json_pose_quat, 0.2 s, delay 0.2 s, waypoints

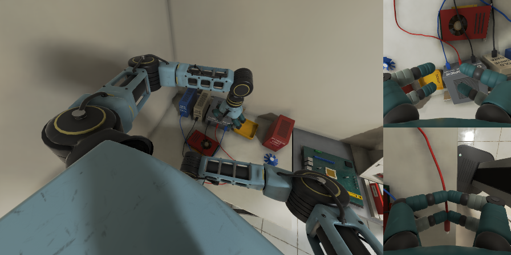R 206 84 54, 5 -17 -98, -96 -28 0, 0, tips 19 -4 108, 19 6 109, -19 7 107, -19 -7 107. L 460 139 201, 0 0 -100, 0 100 0, 33, tips 19 25 109, 19 -24 109, -19 -25 109, -19 25 109. Base. Head 40 58. Camera 106 46 689, 40 34 -85, 64 -77 0
{"right": {"position": [0.206, 0.084, 0.054], "rotation": [0.055, 0.798, -0.596, 0.069], "gripper": 0.000, "thumb": [0.019, -0.004, 0.108], "index": [0.019, 0.006, 0.109], "middle": [-0.019, 0.007, 0.107], "ring": [-0.019, -0.007, 0.107]}, "left": {"position": [0.460, 0.139, 0.201], "rotation": [0.001, 0.000, 1.000, 0.000], "gripper": 0.033, "thumb": [0.019, 0.025, 0.109], "index": [0.019, -0.024, 0.109], "middle": [-0.019, -0.025, 0.109], "ring": [-0.019, 0.025, 0.109]}, "base": [0.000, 0.000, 0.000], "head": [0.698, 1.013]}

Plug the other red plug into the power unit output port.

{"right": {"position": [0.203, 0.084, 0.054], "thumb": [0.019, 0.004, 0.101], "index": [0.019, -0.009, 0.096], "middle": [-0.019, -0.005, 0.097], "ring": [-0.019, 0.005, 0.097]}, "left": {"position": [0.457, 0.139, 0.202], "rotation": [-0.001, -0.005, 1.000, 0.002]}, "base": [0.029, -0.006, -0.031]}
